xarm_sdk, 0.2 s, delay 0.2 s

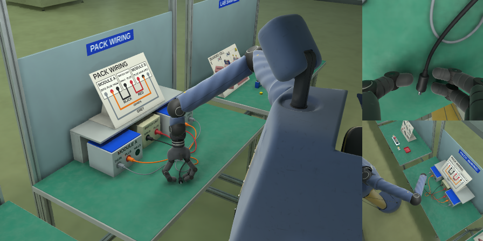R 587 -428 7, -13 15 -98, -77 -64 0, 33, tips 0 -28 159, 15 27 160, -15 27 160. Base. Camera -50 917 1124, 38 -80 -47, -90 -43 1
arm.set_servo_cartesian([586.7, -427.9, 6.8, 179.9, 11.6, -50.5])
arm.set_gripper_position(182)
arm.move_thumb(0.0, -28.3, 158.9)
arm.move_index(15.2, 26.8, 160.2)
arm.move_middle(-15.2, 26.8, 160.0)
base.move(0.0, 0.0, 0.0)

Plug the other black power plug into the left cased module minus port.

arm.set_servo_cartesian([587.5, -428.8, 5.2, 179.9, 11.6, -50.5])
arm.set_gripper_position(102)
arm.move_thumb(0.0, -22.2, 158.9)
arm.move_index(15.2, 17.9, 159.6)
arm.move_middle(-15.2, 18.0, 160.0)
